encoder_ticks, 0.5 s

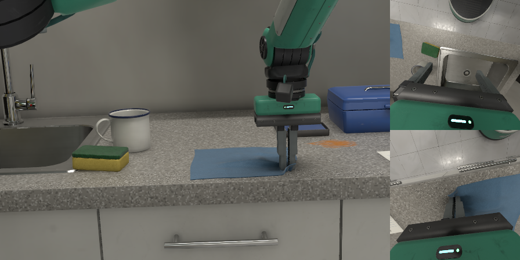R joints -56 114 23 88 107 -57 9, 535 -587 923, 0 0 -100, 0 100 0, 4. L joints 101 3 -84 79 100 -98 77, 569 -101 1181, 0 0 -100, 0 100 0, 110. Torso joints 693. Camera -448 -442 1221, 97 2 -23, 1 -100 -4
1412,3341,2315,3048,3262,1401,2152,4,3202,2083,1090,2942,3185,928,2922,110,693

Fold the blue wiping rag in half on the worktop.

1445,3382,2267,3097,3163,1402,2265,6,3202,2085,1091,2943,3185,928,2923,110,693
